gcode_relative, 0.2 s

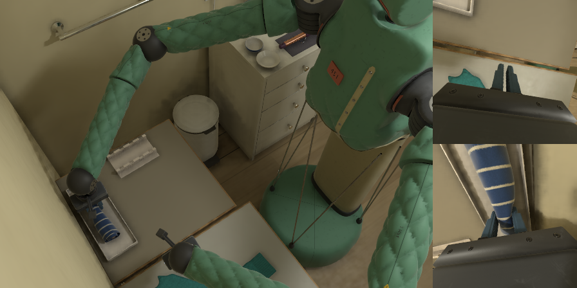R 934 -265 841, 3 0 -100, 100 1 3, 28. L 767 27 880, -9 -44 -89, -99 -1 10, 7. Base. Camera 908 455 2224, -29 -44 -85, -84 55 0

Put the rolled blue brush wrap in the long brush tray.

T1 G91 G1 X-3.1 Y0.1 Z-3.7 A0.0 B1.4 C0.0 S25.6
T2 G91 G1 X0.0 Y0.0 Z0.0 A0.0 B0.0 C0.0 S8.7
